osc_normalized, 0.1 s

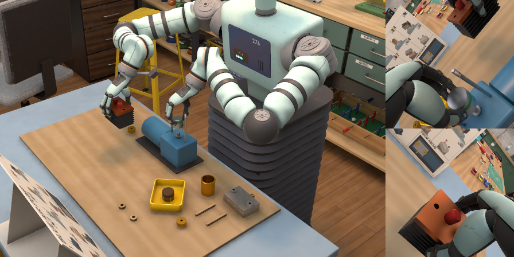R 520 -143 965, 0 0 -100, 100 -1 0, 52, tips 13 6 105, 18 70 105, 4 71 105. L 401 6 962, -1 0 -100, -99 11 1, 25, tips 13 -21 104, 19 -61 106, 4 -56 104. Base. Camera 1161 1010 1767, -53 -65 -55, -78 63 1

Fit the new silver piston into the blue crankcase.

[0.000, 0.000, 0.000, 0.000, 0.000, 0.000, 0.09, 0.000, 0.000, 0.000, 0.000, 0.000, 0.000, 0.000, 0.000, 0.000, 0.002, 0.002, -0.037, 0.000, 0.000, 0.000, 0.74, 0.000, 0.014, 0.006, 0.000, -0.016, 0.000, 0.000, 0.000, 0.000, 0.000, 0.000, 0.000]
